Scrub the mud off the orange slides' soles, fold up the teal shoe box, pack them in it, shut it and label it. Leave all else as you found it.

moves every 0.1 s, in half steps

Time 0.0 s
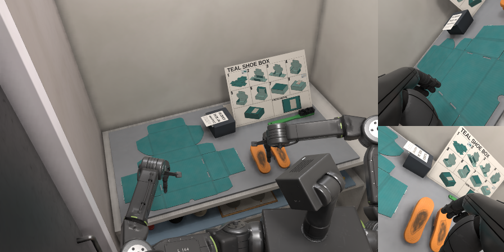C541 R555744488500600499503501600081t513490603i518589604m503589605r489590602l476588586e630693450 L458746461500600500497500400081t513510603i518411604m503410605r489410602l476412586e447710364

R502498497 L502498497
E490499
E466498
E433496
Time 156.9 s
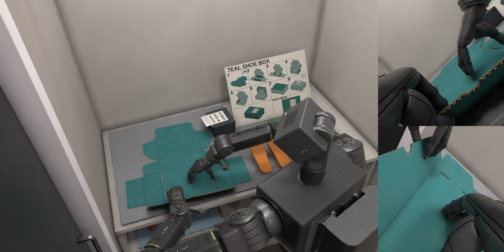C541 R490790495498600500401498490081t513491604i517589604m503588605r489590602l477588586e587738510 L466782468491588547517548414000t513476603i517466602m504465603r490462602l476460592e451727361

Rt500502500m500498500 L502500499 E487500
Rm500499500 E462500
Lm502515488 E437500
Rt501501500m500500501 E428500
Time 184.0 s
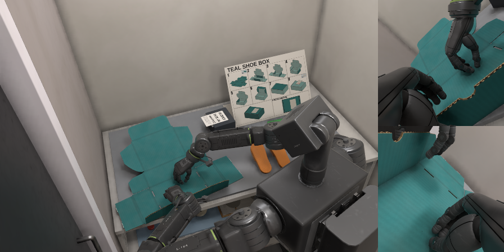C541 R470790494494600497408493461005t513530604i517548605m504548606r490549602l477550592e566737500 L465777460487596525546528416040t513490605i517437605m504437605r490436602l477434592e450724363

Lt500496500
Lt500496500
Lt500497500
Lt500498500
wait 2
Rt503496502
L501500501
hold
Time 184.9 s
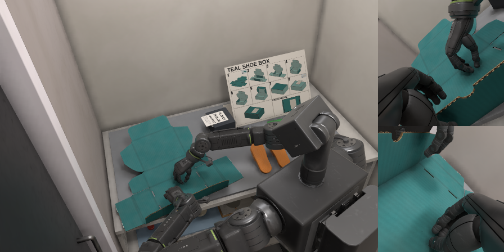C541 R470789493494600497408493461004t513531605i517548605m504548606r490549602l477550592e566737500 L465777460487596525546528416035t513485605i517437605m504437605r490436602l477434592e450724362

hold
L500500500
Rt503495501
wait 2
L501502499503500503500
Rt503496501 L502504493506502503500
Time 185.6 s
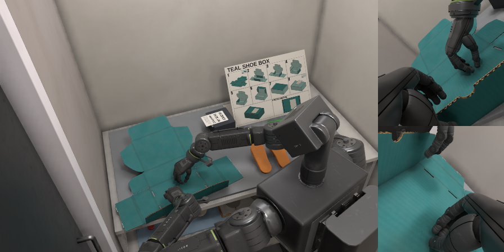C541 R470789493494600497408493461005t513531605i517548605m504548606r490549602l477550592e566737500 L465777460487596525546529416035t513485605i517437605m504437605r490436602l477434592e450724362

L502508487510504505500
L504510483514506506500
L504510483515506508500
Rt503496500 L503508486512504508500
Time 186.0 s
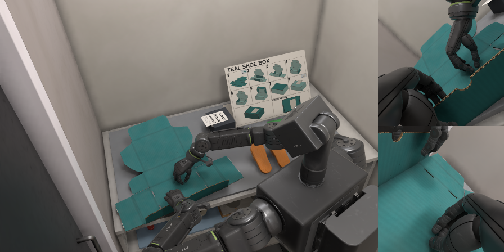C541 R470789493494600497408493461005t513531605i517548605m504548606r490549602l477550592e566737500 L465779458484593532542536417035t513485605i517437605m504437605r490436602l477434592e452724358

L503506489508504506500
hold
Rt503496501
hold
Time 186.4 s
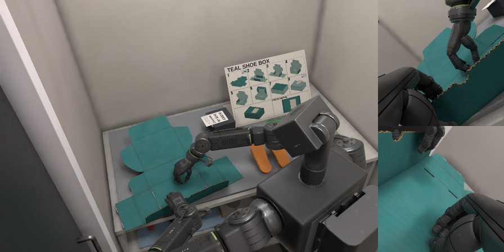C541 R470790494494600497408493461005t513530604i517548605m504548606r490549602l477550592e566737500 L465780456483592536540540417035t513485605i517437605m504437605r490436602l477434592e452724356

Rt503496502
hold
L500498503
L497494511494500497500
R504512499 L494490520488500492500
L489486526481500491500
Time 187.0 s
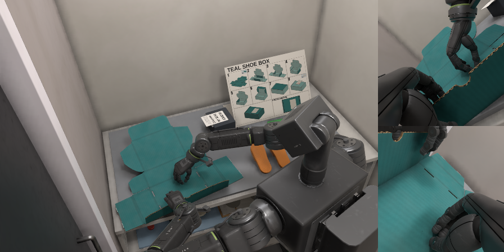C541 R470790494494600497408493461005t513531604i517548605m504548606r490549602l477550592e566737500 L465779458484593533540537416035t513485605i517437605m504437605r490436602l477434592e452724357

R504514499 L489486532479500489500
L489488535481500491500
L487492536482500492500
L484492536486500494500
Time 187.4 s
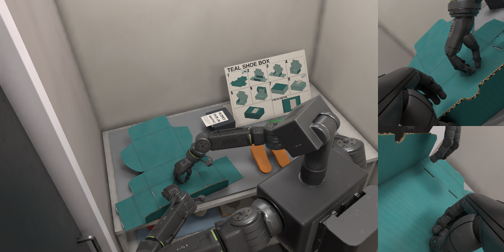C541 R470790494494600497408493461004t513531604i517548605m504548606r490549602l477550592e566737500 L463777463489597523542525413036t513486605i517437605m504437605r490436602l477434592e450724364

Rt503496502 L484494536487500495500
L484500536490500495500t500498500
L484504536492500497500t500497499
L485510533493500495500t500496499e494502538
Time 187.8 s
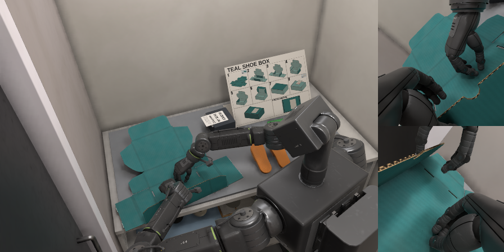C541 R470789494494600497408493461004t513532605i517548605m504548606r490549602l477550592e566737500 L460777468492598516543518411038t512488605i517437605m504437605r490436602l477434592e449725370

Rt503495501 L485512531494500497500t500495499
L488514528496500498500t500494500
L489514524496500498500t500493500
L491516519
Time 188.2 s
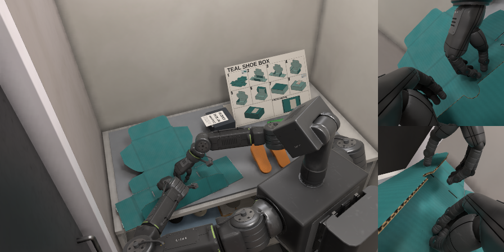C541 R470790494494600497408493461004t513531604i517548605m504548606r490549602l477550592e566737500 L458780473494599513543514411038t512487605i517437605m504437605r490436602l477434592e448725375

Rt503495501 L491518517496500498500t501493499
L492516515t501493499
L495514513
Rt503494502 L495512510t501491499
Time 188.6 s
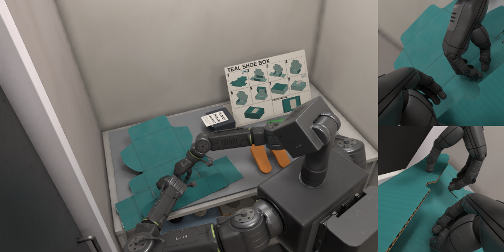C541 R470790493494600497408493461004t512531604i517548605m504548606r490549602l477550592e566737500 L457781475495599511543512411039t512489604i517437605m504437605r490436602l477434592e448726378

Lt501489499
Rt504494502 Lt501488499
Lt501486499
Lt502485499
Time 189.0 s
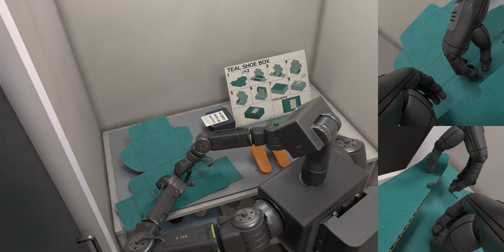C541 R470790493494600497408493461004t512532604i517548605m504548606r490549602l477550592e566737500 L457781475495599510543511411040t512490604i517437605m504437605r490436602l477434592e448726379

Lt502484499
hold
Lt502483499
Rt505494502 Lt502482498
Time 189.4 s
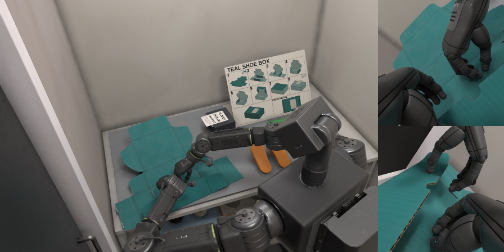C541 R470790493494600497408493461004t512532604i517548605m504548606r490549602l477550592e566737500 L457781475495599510543511411039t512489605i517437605m504437605r490436602l477434592e448726379

Lt502481498
hold
Lt502480497
Rt505493502 Lt503481497
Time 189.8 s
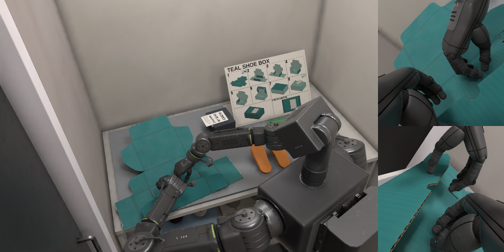C541 R470790493494600497408493461004t511532604i517548605m504548606r490549602l477550592e566737500 L457781475495599510543511411037t511487605i517437605m504437605r490436602l477434592e448726379

hold
Lt504481497
hold
Lt504481496
Rt506493502
Lt504481496
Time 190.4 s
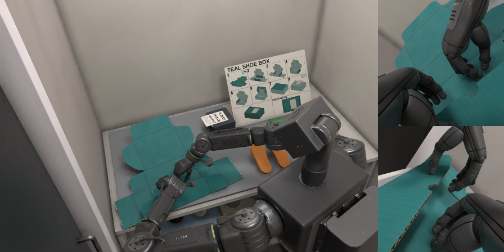C541 R470789494494600497408493461004t510531604i517548605m504548606r490549602l477550592e566737500 L456782475495599510543511411034t511484604i517437605m504437605r490436602l477434592e448726379

hold
hold
hold
Rt508494501 Lt505484497
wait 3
Lt506485497
Rt509495502
hold
Lt506485498
Lt506486498
hold
Rt510495502
hold
hold
R503514497t510495501
Lt507487498
hold
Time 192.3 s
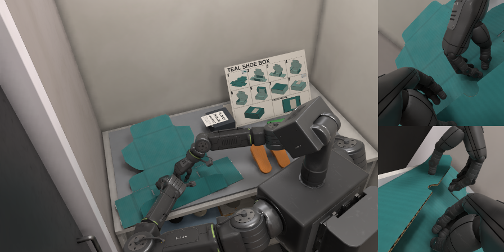C541 R470790494494600497408493461005t511531604i517548605m504548606r490549602l477550592e566737500 L456782475495599510543512410034t512484605i517437605m504437605r490436602l477434592e448726378

Rt510496502
hold
L501508504
Lt507487498
hold
Rt510496501 Lt507488498
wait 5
Lt507489498
hold
hold
Rt510496501
hold
Lt507489498
hold
Rt511496501
hold
hold
Rt510497501
hold
hold
Lt507490499
hold
hold
Rt509496501
hold
hold
Rt508496501
hold
hold
hold
Rt507496501 Lt507490499
hold
hold
hold
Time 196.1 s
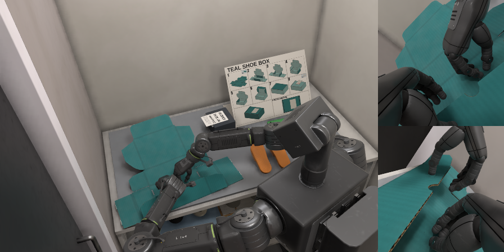C541 R470790494494600497408493461004t513531604i517548605m504548606r490549602l477550592e566737500 L456782475495599510543512410035t513484604i517437605m504437605r490436602l477434592e448726378

hold
Rt506497502
hold
hold
hold
Lt506491499
hold
Rt505496501
hold
hold
hold
hold
Lt506491500
Rt504496501
hold
hold
Lt506492499
hold
Rt504496501
hold
Lt505492499
hold
Lt505493499
Rt503496501
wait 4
Rt503497502
Lt505493499
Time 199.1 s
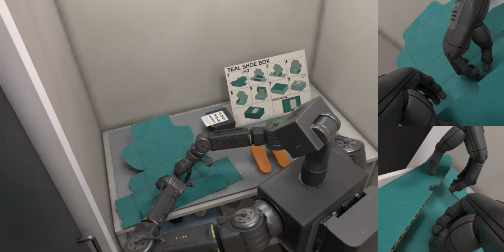C541 R470790493494600497408493461004t513531604i517548605m504548606r490549602l477550592e566737500 L456782475495599511543512410035t513485605i517437605m504437605r490436602l477434592e448726378

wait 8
Rt503496500
hold
hold
Rt502496501
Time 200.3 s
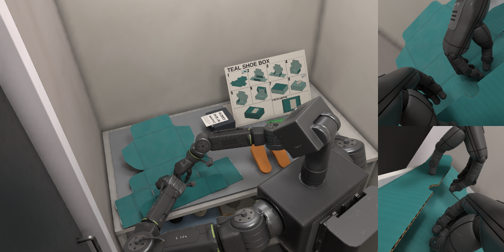C541 R470790493494600497408493461004t512531604i517548605m504548606r490549602l477550592e566737500 L456782475495599511543512410035t513485604i517437605m504437605r490436602l477434592e448726378

hold
hold
hold
hold
hold
hold
Rt503497502
hold
Lt505492499
hold
Lt505492500
hold
hold
hold
hold
hold
hold
Rt503496501
Lt504493499
hold
hold
hold
Rt502496501
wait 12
Lt505493499
hold
Rt503496502
hold
hold
Rt503496501
hold
hold
hold
Lt504493500
hold
hold
L501506501
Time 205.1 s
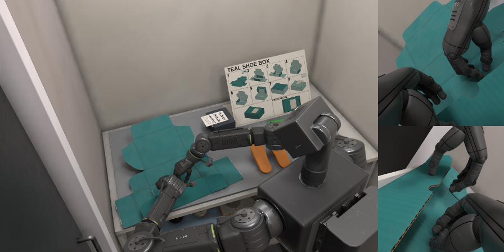C541 R470790493494600497408493461004t512531605i517548605m504548606r490549602l477550592e566737500 L456782475495599511543512410035t512485605i517437605m504437605r490436602l477434592e448726379

L504498496503502500500
L508490488506504503500
L509482481508506503500
L512476472508506503500
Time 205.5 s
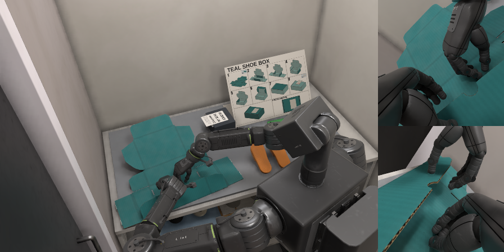C541 R470790494494600497408493461004t513531605i517548605m504548606r490549602l477550592e566737500 L457780474494599513541514410032t515482605i517437605m504437605r490436602l477434592e448726376

L514478468508504503500
Rt501495501 L517484465507502502500t500498499
L516492464506500503500t499499499
L515496467506500503500t499501499
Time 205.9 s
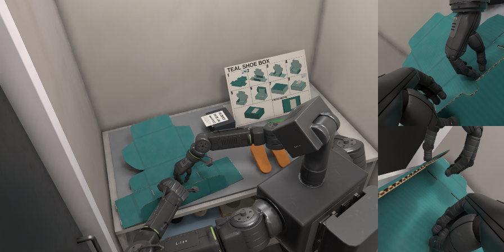C541 R470790493494600497408493461004t513531604i517548605m504548606r490549602l477550592e566737500 L459777469493598517539519410030t515480604i517437605m504437605r490436602l477434592e449724369

L514498468508500503500t498502500
Rt501496501 L514500471510500505500t498502500
L514504474513500505500t498502501
L514506476514500506500t499503501
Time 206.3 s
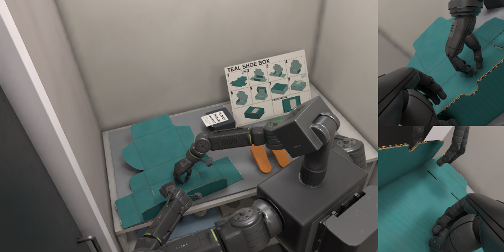C541 R470790493494600497408493461005t513531604i517548605m504548606r490549602l477550592e566737500 L461777464490597522539524411032t513482604i517437605m504437605r490436602l477434592e450723363

L512506481514500506500
L509504483513502505500
hold
hold
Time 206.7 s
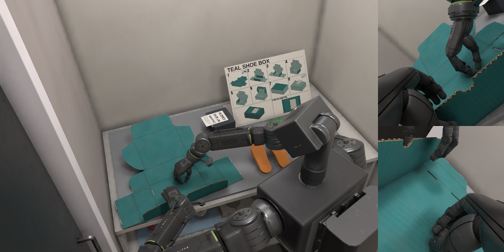C541 R470790493494600497408493461005t513531604i517548605m504548606r490549602l477550592e566737500 L463778461487595529538532413035t513484605i517437605m504437605r490436602l477434592e451724359

L501500499500500500500
hold
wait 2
R511496506 L501488501497500500500
R518478513499502501500 L501476504493500498500
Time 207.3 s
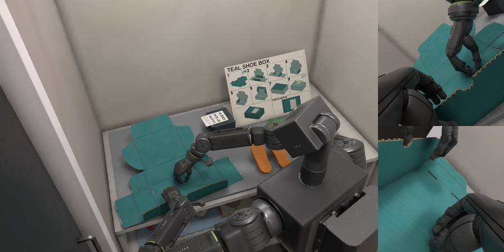C541 R470790494494600497408493461004t513531604i517548605m504548606r490549602l477550592e566737500 L463777461488595529538532413035t513484605i517437605m504437605r490436602l477434592e451723359

R527452524e533476532 L504460504490500495500
R534430528500504503500t500499500 L507450505487500495500
R534430525500504503500t499502500 L510450502487500495500
R532440520t499503499 L507456502489500497500
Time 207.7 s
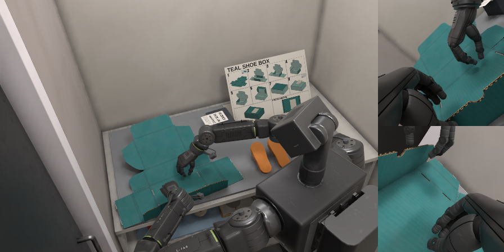C541 R474781498493600497408492463007t514528605i517548605m504548606r490549602l477550592e573733506 L463770461490597523539525411035t513484605i517437605m504437605r490436602l477434592e450721360

R521460514499502501500 L504472502
L503486500496500498500
hold
hold
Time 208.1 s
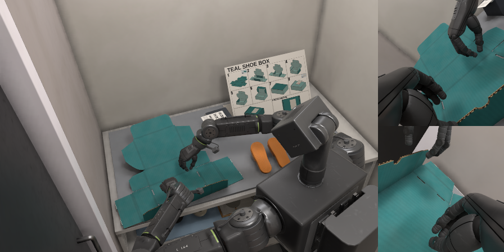C541 R477776500492600496407492463005t513530604i517548605m504548606r490549602l477550592e575731508 L463767462491598520539522410035t513484605i517437605m504437605r490436602l477434592e450720361

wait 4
L504498499
hold
hold
hold
R521498514500502503500 L504502513496500498500t500494500i500506500m500505500r500506500l500503500e493498522
R540498531500504503500 L505506528492500497500t500488500i500511500m500511500r500512500l500509500
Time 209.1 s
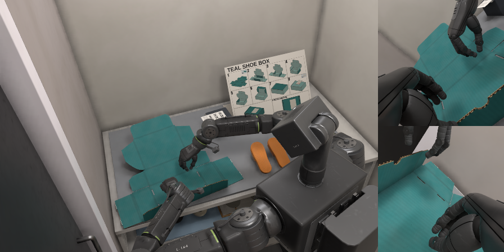C541 R477776500492600496407491464005t513530604i517548605m504548606r490549602l477550592e576731508 L463767462492598519539521410032t513483605i517438605m504438605r490438602l477435592e450720362

R563500553498508504500 L503508544487500495500t500487500i500512500m500512500r500513500l500510499
R578500567498510507500e581504529 L502508552485500492500t500495499i500505500m499503500r500506500l500508499
R588500577498512507500 L502508552485500492500t501489497i500506498m500502499r500505500l500508500
R593498583498512507500 L504510545486500494500t500498500i500503500m500502500l500501500
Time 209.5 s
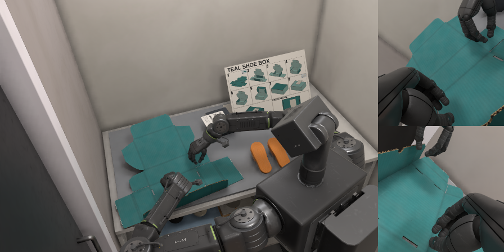C541 R488776510488599496406488469005t513530604i517548605m504548606r490549602l477550592e589732513 L463769469496599511540512409010t513471604i517449605m503447605r490449603l477447592e448721372

R590500583498512507500 L504520534t500497499i500503499m500501500l500503500
R582502580498512507500 L502534523493500498500t501486494i500509497m500505498
R572504575498510507500 L502552514t499501500i500501500m500502500
R564506569497510506500 L504564510497500500500t500499500i500499500m500501500
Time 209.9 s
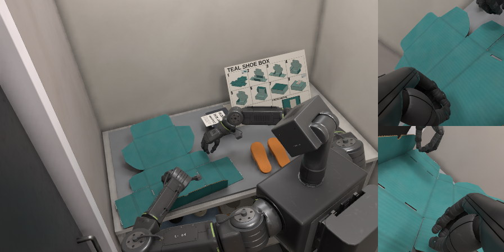C541 R502776524484599496405484475005t513530604i517548605m504548606r490549602l477550592e603733515 L464774474497600506540507408000t513463602i518454604m504451604r490452603l477449592e447723379

R558510566497510506500e542504502 L502568509497500500500t501490496i499506498m500502499
R556514563498510504500 L504562504t503478489i499512495m500506498
R550518563500508506500 L501552501t502482491i500510496m500505498
R546520561500508506500 L501540501t500509504i501498501m500498502
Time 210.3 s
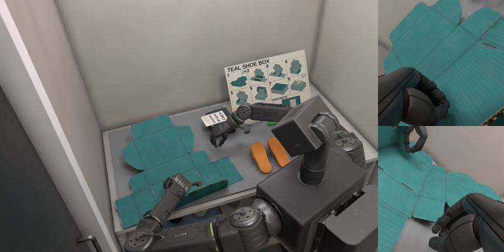C541 R511779535481598496404480481005t513530604i517548605m504548606r490549602l477550592e610734515 L464785475498600505540505408000t512458600i517454604m503454603r490452603l477450592e448728381

R542520557498508504500 L501530499t501505503i500501500m500498502
R539520551 L500524500t500509504i499498501
R532516541500506503500 L500518500
R523512531 L503514500t500504501
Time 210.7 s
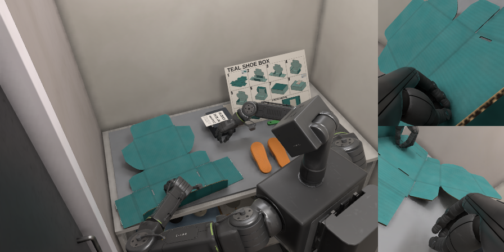C541 R517782544479598496404478484005t513530604i517548605m504548606r490549602l477550592e612737514 L464789476498600505540506408002t512467604i517452605m503452605r490452603l477450592e449730382

R515506519 L501508499
L501508499
Lt501503501
hold
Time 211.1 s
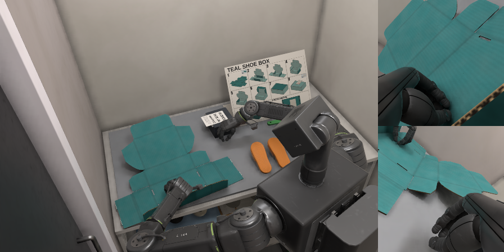C541 R519783546478597496404477485005t513530604i517548605m504548606r490549602l477550592e612737514 L464790476498600505540506408003t512467604i517452605m503452605r490452603l477450592e449730382

Lt501504501
Lt502504501
hold
Lt502504501
R499498499
Lt502505501
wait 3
Rt503502500i501504501 Lt503505502
Rt522510497i502524502m499513504r499505501l500501500
